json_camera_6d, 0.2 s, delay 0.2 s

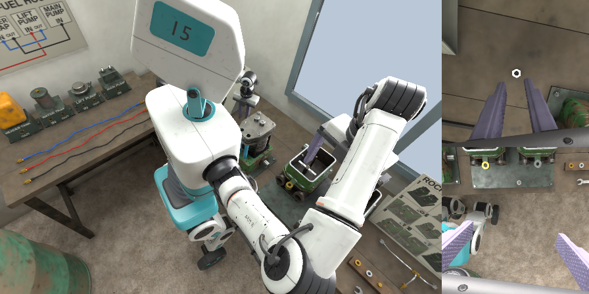R 267 79 561, -1 58 81, 49 71 -51, 128. L 128 -169 1281, -1 59 81, 86 42 -29, 28. Base. Camera 1036, 1 -58 -81
{"right": {"position": [0.267, 0.079, 0.561], "rotation": [0.871, -0.396, 0.290, 0.491, 0.709, -0.506], "gripper": 0.128}, "left": {"position": [0.128, -0.169, 1.281], "rotation": [0.509, -0.693, 0.511, 0.861, 0.419, -0.289], "gripper": 0.028}, "base": [0.000, 0.000, 0.000]}

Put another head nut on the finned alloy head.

{"right": {"position": [0.267, 0.079, 0.561], "rotation": [0.871, -0.396, 0.291, 0.491, 0.709, -0.506], "gripper": 0.128}, "left": {"position": [0.128, -0.136, 1.327], "rotation": [0.384, -0.751, 0.538, 0.923, 0.314, -0.221], "gripper": 0.028}, "base": [0.000, 0.000, 0.000]}
